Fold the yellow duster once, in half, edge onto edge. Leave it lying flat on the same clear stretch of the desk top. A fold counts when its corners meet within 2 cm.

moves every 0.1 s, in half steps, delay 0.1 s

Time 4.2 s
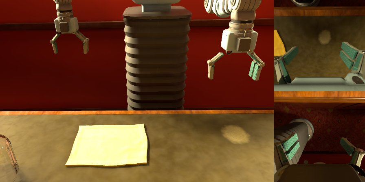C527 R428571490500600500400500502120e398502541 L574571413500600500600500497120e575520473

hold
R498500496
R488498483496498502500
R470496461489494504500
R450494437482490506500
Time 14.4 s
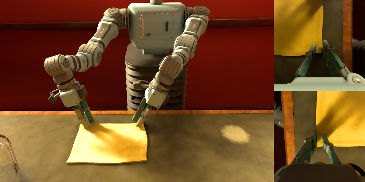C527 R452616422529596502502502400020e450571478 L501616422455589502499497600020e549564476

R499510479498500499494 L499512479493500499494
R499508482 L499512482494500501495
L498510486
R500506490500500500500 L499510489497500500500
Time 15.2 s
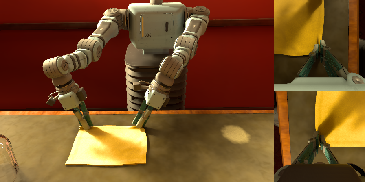C527 R452616419529596502501501400004e451564475 L501616419455589498499502600003e549564476

R501478496497500500500 L499482494498500499500
R501466493494500501500 L501466493
R499462492494500501500 L500462490496500499500
R501474493 L502474491
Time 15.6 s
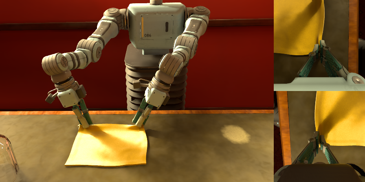C527 R452612417529596500501499400004e451565475 L501612417456590497499502600003e548562475

R501490496499500502500
L501498498
R500500500 L500500500
hold
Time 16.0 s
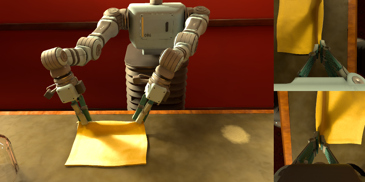C527 R452609416528596498501498400004e451563475 L501609416456590496498504600003e548560475

hold
hold
R500482487492502501500 L500482487492502501500
R501464473485502503500 L500464472483504502500
R501460460478502505500 L501458460476504501500
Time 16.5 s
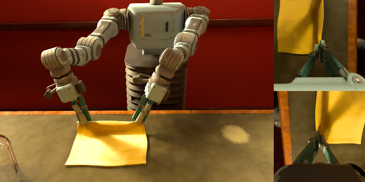C527 R452608415528596496501496400004e451563475 L501608415456589494499506600003e548560475

R502466453474502507500 L501466454470500502500
R503474446469502506500 L501474447465500502500
R501482442468502508500 L500482443462500503500
R499494440467502506500 L501494442460500501500
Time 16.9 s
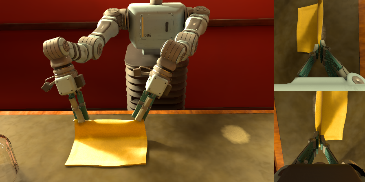C527 R453600405523594477500476403003e452562474 L501600405454585475501529596003e548561475

R499502440467504506500 L501504442460500501500
R500514446468504508500 L500514446462500503500
R502522450471504507500 L500522452465500502500
R503528458475502506500 L501528460469500503500
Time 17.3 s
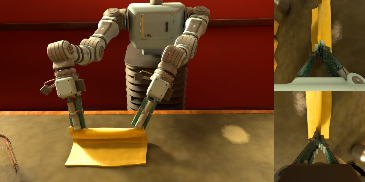C527 R453602393518588457500456410003e454566475 L501601393452575454501553585003e549566476

R501530467479502504500 L502530468472500503500
R499532476485502503500 L502532476476500501500
R498530480487502503500 L501532483480500499500
R499528489 L500530487484500500500
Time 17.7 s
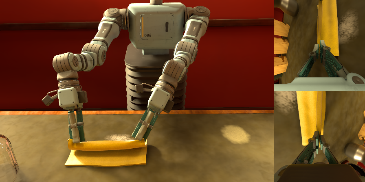C527 R453607387515583447500446416003e455569476 L501607388451566443501565576003e549570477

R501526493494502501500 L501528493489500501500
R501524496 L503524497492498501500
R500520497 L501520498
L500512500
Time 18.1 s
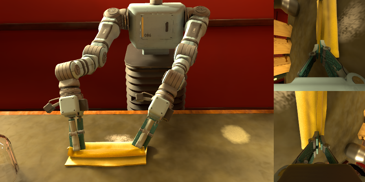C527 R453613385514581444500443418003e456571476 L501612386451561438500572570003e550573478

hold
R499500502499500502500
hold
hold
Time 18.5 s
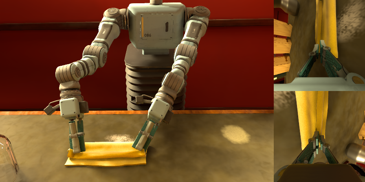C527 R453614385514581443500443418003e456572477 L501614386451561437500572569003e550573478

R500500500500500500512 L500500500500500500512
hold
hold
hold
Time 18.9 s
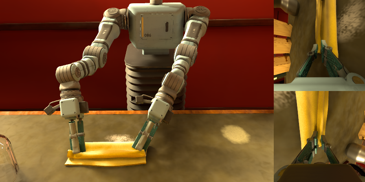C527 R453614385514581443500443418015e456572477 L501613386451560437500572569014e550573478

R501500498500500500519 L500502500498500499519
R501496493 L499496494496500499500
R500492487500500500522 L500492490494500501522
R500492487 L500488487494500501500
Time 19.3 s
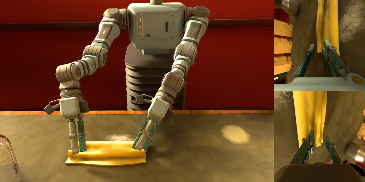C527 R453613384514581443500442418034e456571476 L501613385452560436500573568032e550573478

R500486490501500498510 L500484490496500499509
R499476494 L499476494501500498500
R499462502500502500518 L500464503507500501518
R494442513 L506444512510502503500
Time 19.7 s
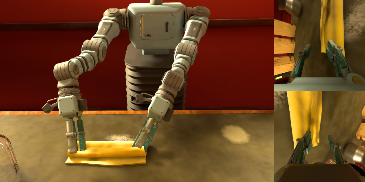C527 R453610382514581443500443418052e456565474 L501609383452558435501575566051e550571477

R487428526502500501535 L514428521510504503536
R480420538504498501500 L522420536510504503500
R471422549508500499540 L530422549510504503540
R464426558511500499527 L536426557510504503526
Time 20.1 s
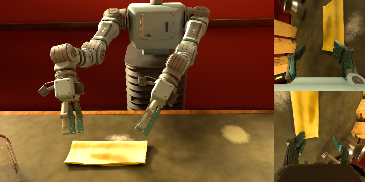C527 R450596387513582444500443418094e454568476 L504596388450562440500570572094e550573478

R461434561511498499500 L538434558510502503500
R466448552510498500500 L533450552510500500500
R472464541508500499500 L526464541508500499500
R481480523 L512482523
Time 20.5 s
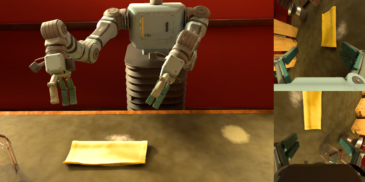C527 R442581400513585449500449414120e446566477 L512581401448565444500565576120e551579481

L504494508
R500500500503498500500
hold
hold
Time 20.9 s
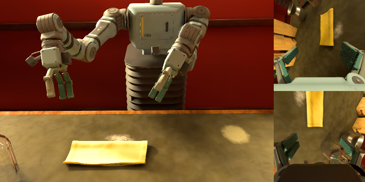C527 R441580402514586451500450413120e445565478 L513580402448566446500564577120e551579481

hold
hold
hold
hold
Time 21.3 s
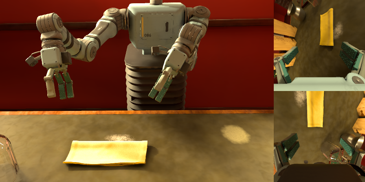C527 R441580402514586451500451413120e445565477 L513579403448566446500564577120e551578481

hold
hold
hold
hold
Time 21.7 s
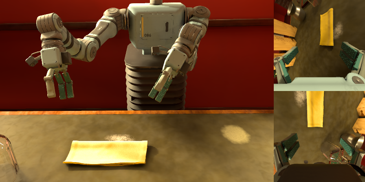C527 R441580402514586451500451413120e445565477 L513579402448566446500564577120e551578481

hold
hold
hold
hold
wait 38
done
